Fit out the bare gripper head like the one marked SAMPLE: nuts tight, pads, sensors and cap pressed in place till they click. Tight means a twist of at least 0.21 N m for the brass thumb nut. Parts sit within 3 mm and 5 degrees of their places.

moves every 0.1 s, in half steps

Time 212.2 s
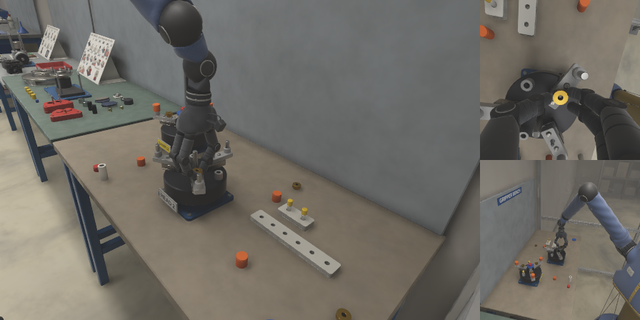C529 R470602417496600495432494427026t500475676i515521676m485524679e387444442

R497496500t500504500i500505502
R497496500500500500500t500499500m500494499
Rt500499500m500495500
Rm500495500
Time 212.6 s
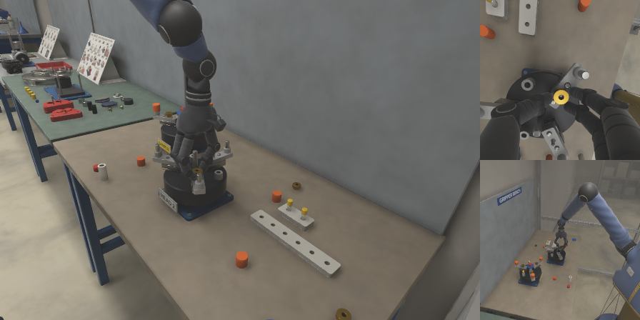C529 R470602417496600495432494427025t500475677i515526678m485518678e386444442

hold
Rm500495500
Rm500495500
Rm500495500
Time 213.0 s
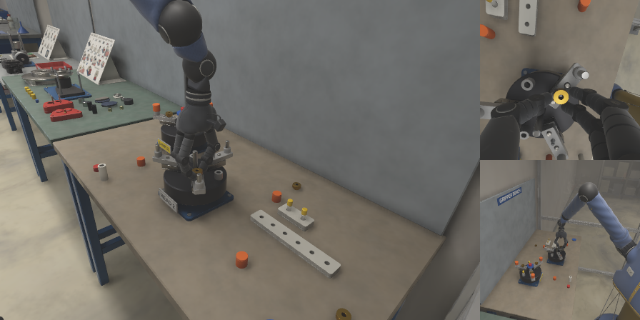C529 R470601417496600495432494427022t500475677i515526678m485513678e386444442

Rm500495500
Rm500495500
Rt500507498i500495499m500495498
Rt500517494i500488496m500488494
Rt500526489i500481494m500482490
